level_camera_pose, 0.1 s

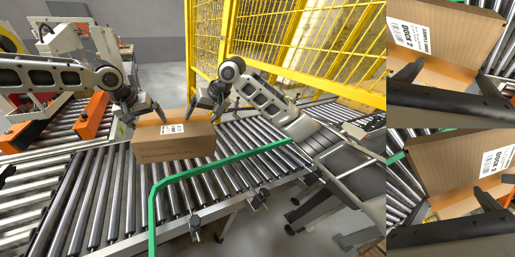R 28 278 418, -36 90 24, -92 -31 -22, 97. L -165 283 393, 22 92 33, -96 26 -6, 110. Base. Head -8 38. Camera 458, 0 62 79, 100 0 0
R507569354464590524408469478097 L459571348522592533404526494110 B500500500 E500500

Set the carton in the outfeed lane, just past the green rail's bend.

R505569354461589524409466476094 L461570348525591533404528496110 B505500500
